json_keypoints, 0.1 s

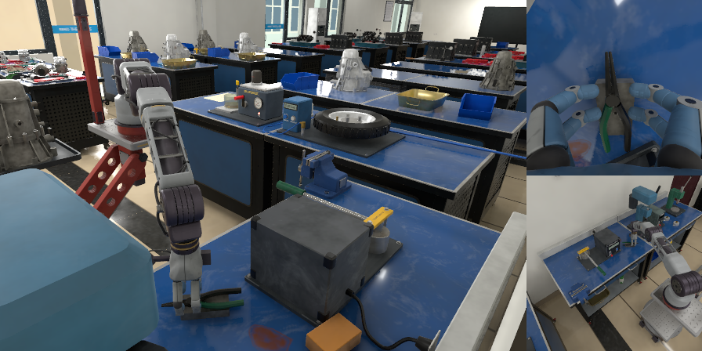R -126 -705 849, 0 0 -100, 64 76 0, 37, tips 18 -26 131, 18 27 130, -18 27 130, -18 -26 130. Camera -492 -1247 1456, 68 60 -41, 67 -74 2
{"arm": {"points": [-125.7, -704.8, 969.1, -144.2, -726.8, 849.2, -107.6, -683.4, 849.0], "thumb": [17.9, -26.2, 130.6], "index": [18.4, 26.5, 130.2], "middle": [-18.4, 26.9, 130.4], "ring": [-18.4, -26.5, 130.3]}}

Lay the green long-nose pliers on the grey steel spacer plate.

{"arm": {"points": [-120.2, -692.0, 1010.2, -138.5, -713.9, 890.3, -102.2, -670.7, 890.1], "thumb": [18.0, -27.0, 130.4], "index": [18.4, 25.8, 130.1], "middle": [-18.4, 27.1, 130.4], "ring": [-18.4, -26.3, 130.4]}}
